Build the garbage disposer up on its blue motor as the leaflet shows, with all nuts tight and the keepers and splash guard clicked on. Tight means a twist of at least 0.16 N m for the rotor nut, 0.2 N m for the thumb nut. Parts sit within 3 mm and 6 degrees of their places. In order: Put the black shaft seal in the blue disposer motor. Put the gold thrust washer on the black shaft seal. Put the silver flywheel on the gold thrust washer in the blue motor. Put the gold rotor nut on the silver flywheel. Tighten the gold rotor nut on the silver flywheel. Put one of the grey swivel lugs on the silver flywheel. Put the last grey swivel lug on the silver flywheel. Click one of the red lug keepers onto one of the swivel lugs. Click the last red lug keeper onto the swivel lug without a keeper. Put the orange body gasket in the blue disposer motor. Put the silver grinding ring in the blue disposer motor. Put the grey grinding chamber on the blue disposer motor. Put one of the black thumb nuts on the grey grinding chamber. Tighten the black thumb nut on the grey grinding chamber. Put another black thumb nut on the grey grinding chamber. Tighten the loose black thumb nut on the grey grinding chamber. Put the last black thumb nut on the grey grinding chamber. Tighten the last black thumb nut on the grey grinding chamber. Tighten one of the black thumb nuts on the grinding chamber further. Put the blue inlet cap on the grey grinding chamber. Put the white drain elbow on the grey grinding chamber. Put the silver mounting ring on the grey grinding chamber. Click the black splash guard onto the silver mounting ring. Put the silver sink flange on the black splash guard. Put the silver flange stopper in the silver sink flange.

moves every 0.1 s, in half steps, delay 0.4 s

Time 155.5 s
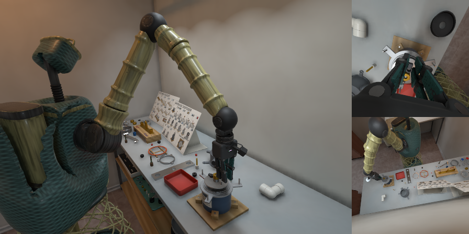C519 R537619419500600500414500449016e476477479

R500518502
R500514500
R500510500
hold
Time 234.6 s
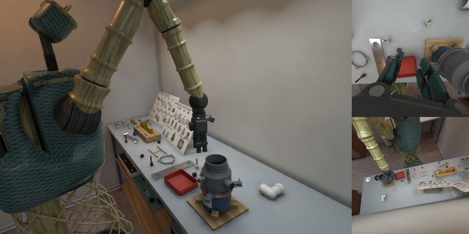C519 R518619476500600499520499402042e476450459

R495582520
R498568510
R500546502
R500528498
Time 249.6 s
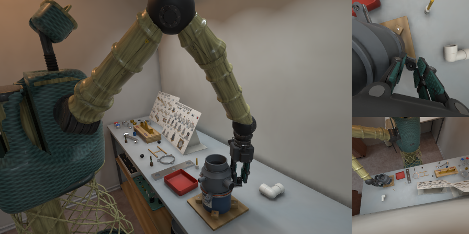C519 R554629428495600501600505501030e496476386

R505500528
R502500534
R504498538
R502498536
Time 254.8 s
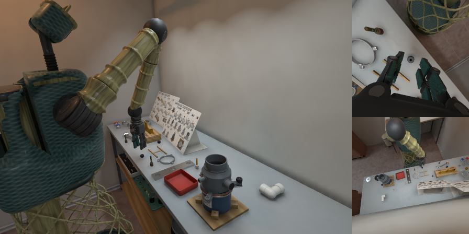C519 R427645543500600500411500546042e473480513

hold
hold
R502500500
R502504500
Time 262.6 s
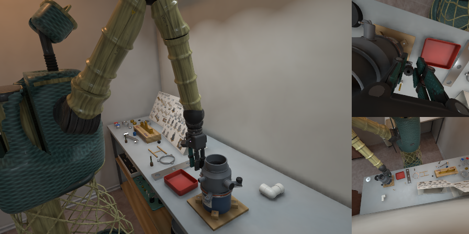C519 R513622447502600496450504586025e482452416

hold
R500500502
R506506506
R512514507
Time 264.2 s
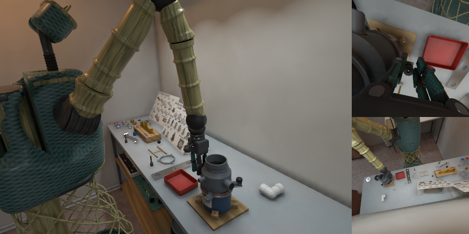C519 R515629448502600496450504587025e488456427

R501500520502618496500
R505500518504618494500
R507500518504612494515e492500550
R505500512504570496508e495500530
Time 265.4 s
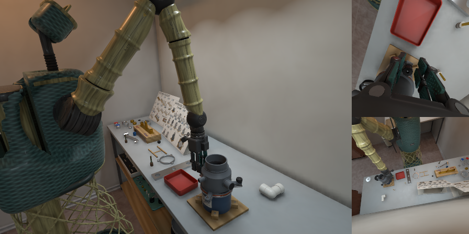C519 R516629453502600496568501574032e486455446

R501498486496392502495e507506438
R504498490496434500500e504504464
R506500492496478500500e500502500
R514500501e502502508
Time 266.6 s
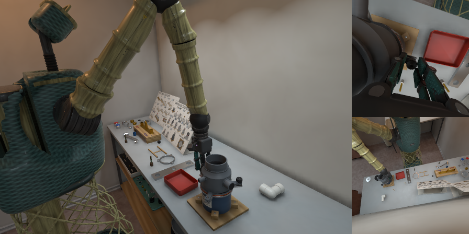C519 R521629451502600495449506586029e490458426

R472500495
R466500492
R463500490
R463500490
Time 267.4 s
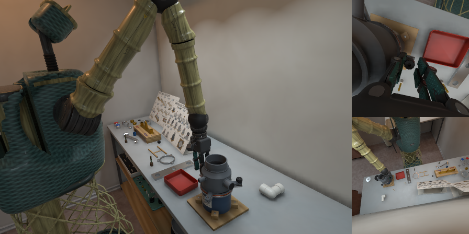C519 R517629450504600495449507586031e488456432

R524498507502500500514
R529498513
R527498515500500500490
R529500515
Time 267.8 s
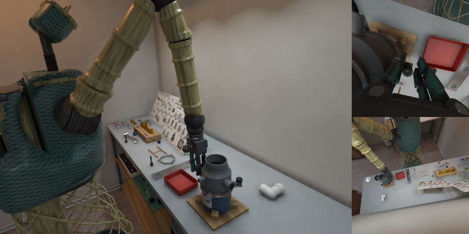C519 R515629448503600494450506586028e488456430

R527502515
R513500515
R499500514
R482498505
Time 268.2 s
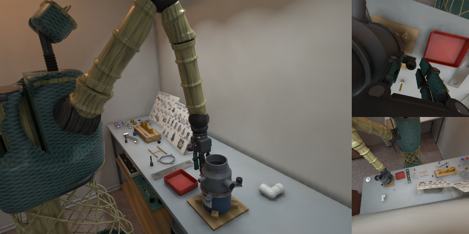C519 R521629451503600495450506586030e490458426

R472498493
R465498488
R465498488
R467498488
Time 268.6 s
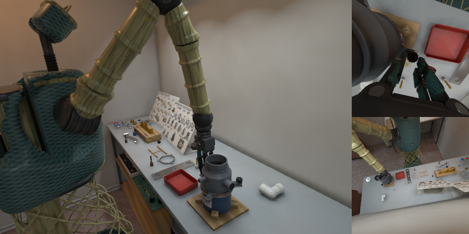C519 R523629453503600495450506586029e490458427

R469498487
R479498487
R497498488
R512498497
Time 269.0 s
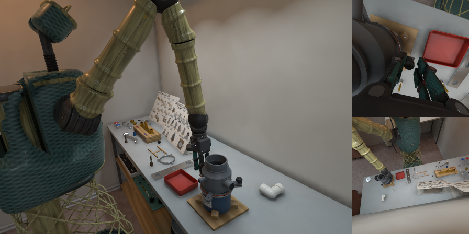C519 R517629450504600495450506586030e488456430

R522500507
R529502515e512508497
R533500516e512510503
R531500517e510510498
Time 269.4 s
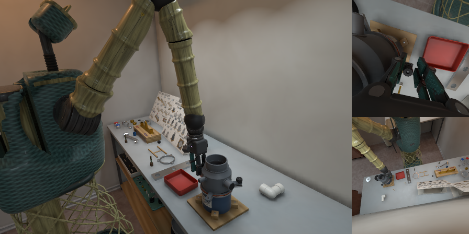C519 R515629448503600495449506586029e488456428

R529500513e510510496
R518500507e506504502
Re500500506
hold
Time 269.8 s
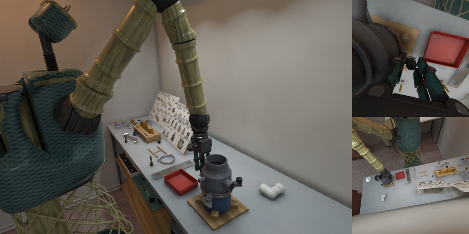C519 R520629451502600495449505586029e490458426

hold
R496500504
R490500510
R482498505
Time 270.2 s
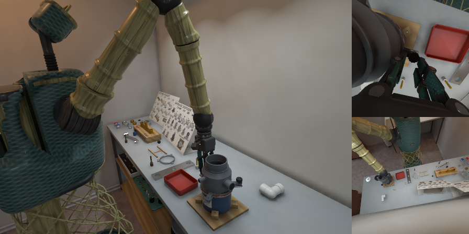C519 R523629453502600495450505586029e491459425

R472498493
R465498490
R465500490
R467500490
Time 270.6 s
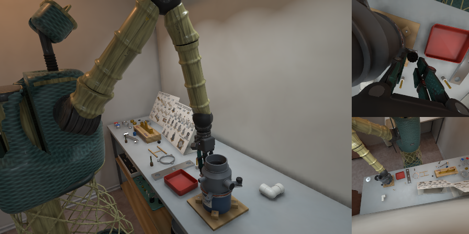C519 R522629453503600495450506586029e490458428

R469500487
R479500487
R498500490
R512500499
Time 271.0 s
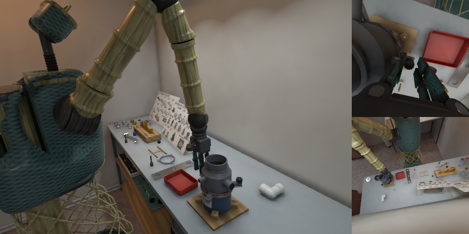C519 R517629450504600495449506586030e488456432

R524500509
R529500513
R529500515
R529500515
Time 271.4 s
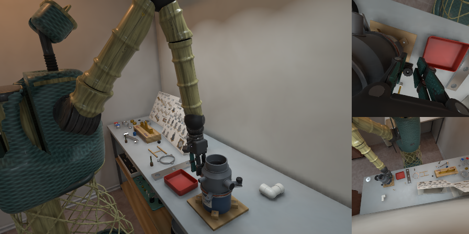C519 R515629448503600495450506586028e488456430

R527498517
R515498517
R499498516
R480500505
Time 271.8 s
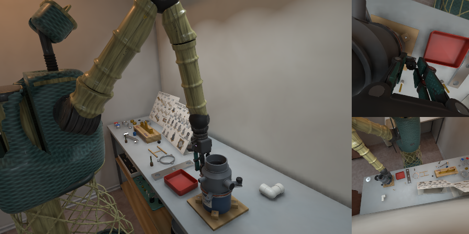C519 R520629451503600495449506586029e490458426

R470498493
R463498490
R465498490
R465498490
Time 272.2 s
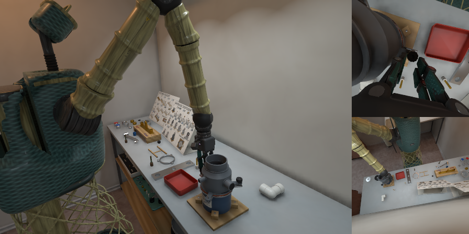C519 R523629454503600495450506586030e490458428

R467500488
R477500487500500502507
R496500490
R512500499
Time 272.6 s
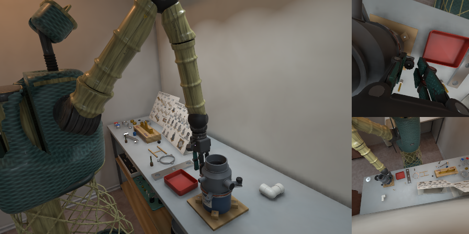C519 R517629450504600495450506586031e488456431

R522500507
R529500513
R529500515
R529500515
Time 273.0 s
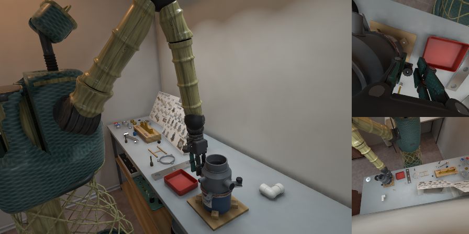C519 R515629448503600495449506586028e488456429

R527500517
R515500517
R499500516500500498500
R482498505
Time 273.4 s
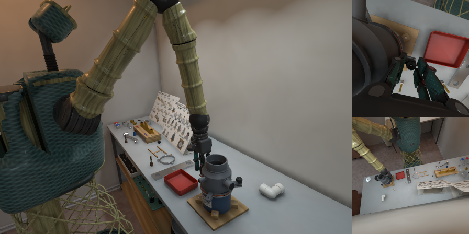C519 R520629451502600495449506586029e491458425

R472496493
R465498490
R465498490
R465498490
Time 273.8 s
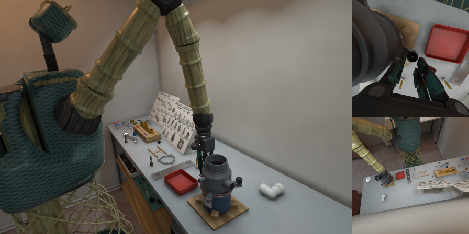C519 R523629454503600495449506586030e491458428

R467498488
R479498487500500502507
R496498490e501500486
R512498499e505504480
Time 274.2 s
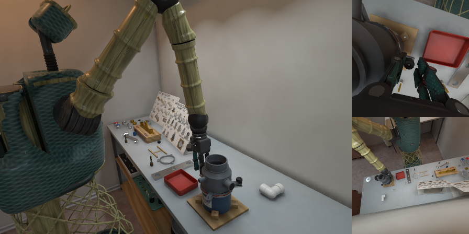C519 R517629450504600495449507586031e488456431

R522500507e509508482
R527500515500502500500e511510483
R529500517e512510489
R529500517
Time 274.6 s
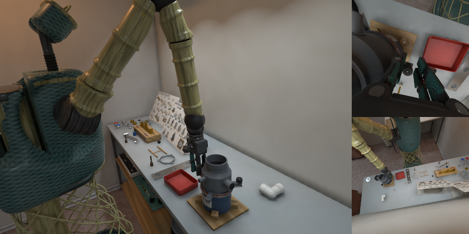C519 R515629448503600495449506586028e488456430

R527500515
R513500515
R497500514
R482498505
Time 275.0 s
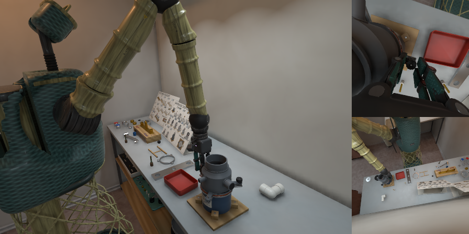C519 R520629451503600495450506586029e490457428

R472498493
R465498490
R463498488
R463498488
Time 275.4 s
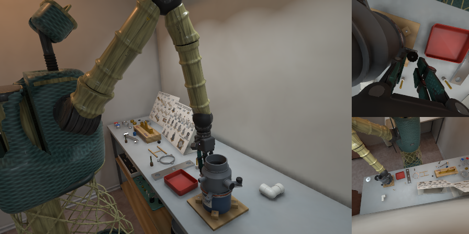C519 R523629453503600494450506586030e491458429

R467498488
R478498491502500504500
R492498494504500504479
R498500498
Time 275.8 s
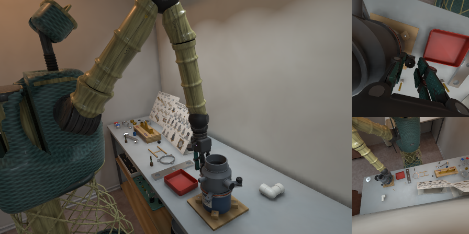C519 R518629451504600495450507586030e488456432

hold
R498500504
hold
hold
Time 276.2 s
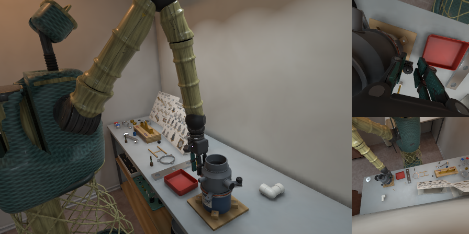C519 R515629448503600496449505586025e488456427

hold
R496502508502546498500
R495502514502592496500
R495502516502608496500
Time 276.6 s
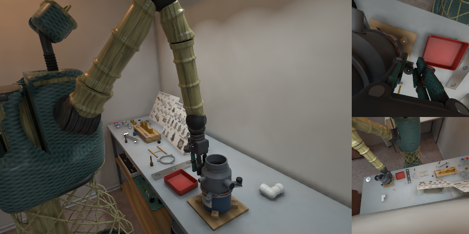C519 R515629448502600496449505586024e488456427

R497502518504608496500
R501500518504608496500
R505500518504610498500
R509500516504610496500
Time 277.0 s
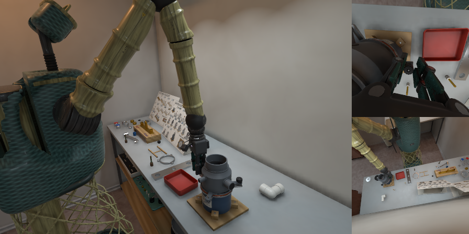C519 R515629450503600496491504599026e487455438

R511500514504608494500e492502544
R513500511504608496500e494504540
R514500507504610496500e496504534
R514498501504608496500e496502532
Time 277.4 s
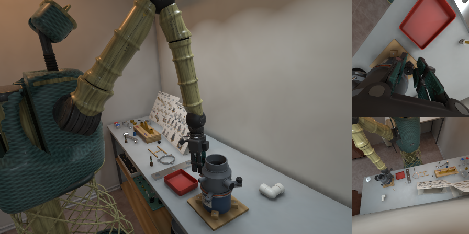C519 R516629453502600496566502575025e486455448

R514498497502608494500e497504530
R514498493502610494500e498504532
R512498493502602496500e496506534
R506500496502562496500
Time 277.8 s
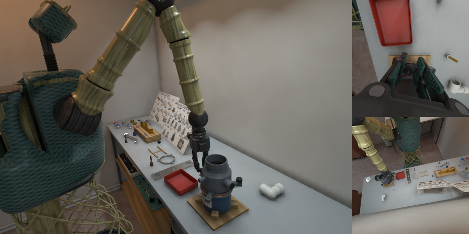C519 R518629455502600496600499503025e485456456

R500500500500522496500
R498500500
hold
hold
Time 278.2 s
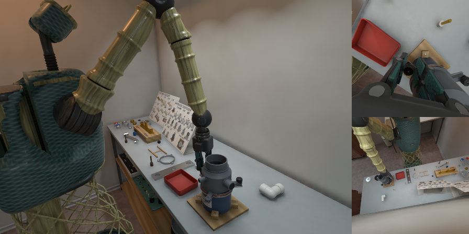C519 R521629454501600496575497434025e484457462

hold
R500500498500530498500
R502500494502556498500
R500500496502542498500
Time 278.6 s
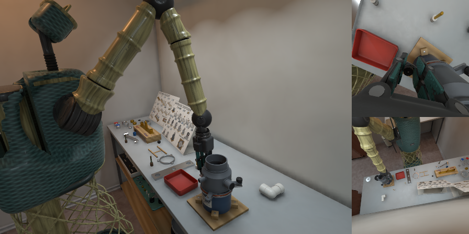C519 R522629453502600496572496431025e484457462

hold
R496500502500502500500
hold
hold
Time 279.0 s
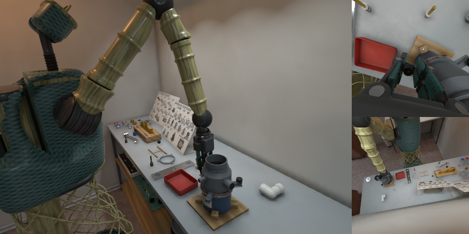C519 R522629453502600497553496415026e484457464

hold
hold
R496500502500500500514
R496500502500500500509
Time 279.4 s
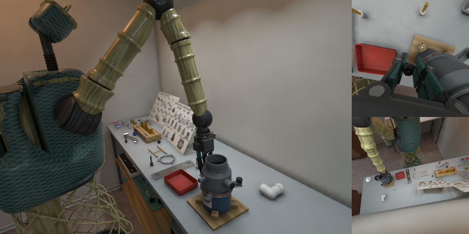C519 R522629452503600496550496414025e484457464

hold
hold
hold
hold
R500498500
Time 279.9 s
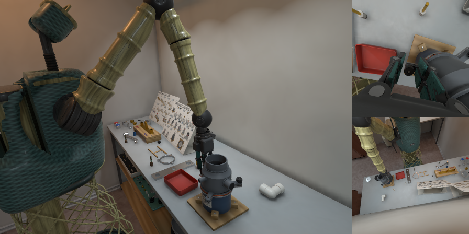C519 R522629453503600496550496413034e484457464

R498490502
R496474504
R494448506
R494424506
R496434504
R498468502e472482501
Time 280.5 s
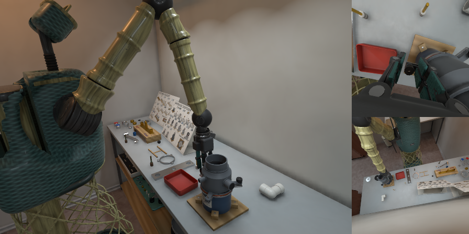C519 R522627453503600497550496413034e481456465

Re497494484
Re507498474
Re507496474
Re507496474
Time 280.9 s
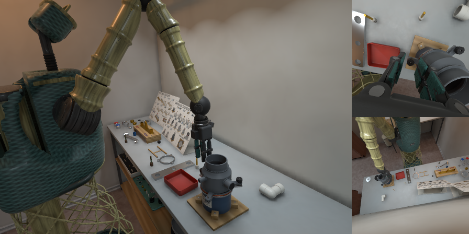C519 R521614454503600496550495414034e470448467

Re507496474
Re505498474
R500500500e505498474
Re505498474
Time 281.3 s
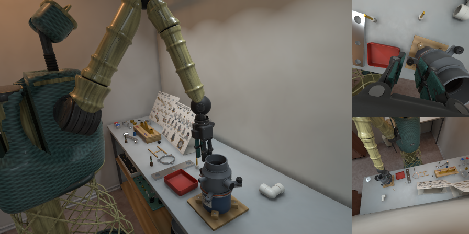C519 R521615454503600496550496414034e471447461

Re505498476
Re507498476
Re507500474
Re505500476
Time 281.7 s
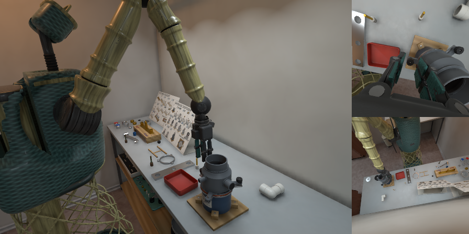C519 R521615454503600496550495414034e472446456

Re505500476
Re505500474
Re505500474
Re505500476
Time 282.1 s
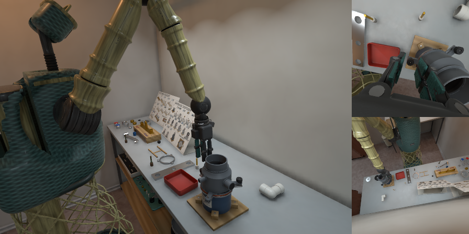C519 R521615454503600496550496414034e473446451

Re507502476
Re507502474
Re507502474
Re505502474
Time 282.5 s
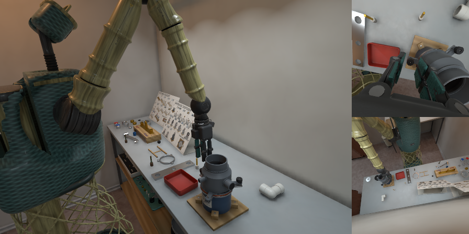C519 R521615454503600496550496414034e474446445

Re505504472
Re507504470
Re507504470
Re507504472
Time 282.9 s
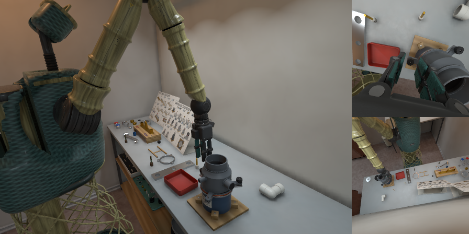C519 R521615454503600496550496414034e476446439

Re507506470
Re506506468
Re506506466
Re508508464
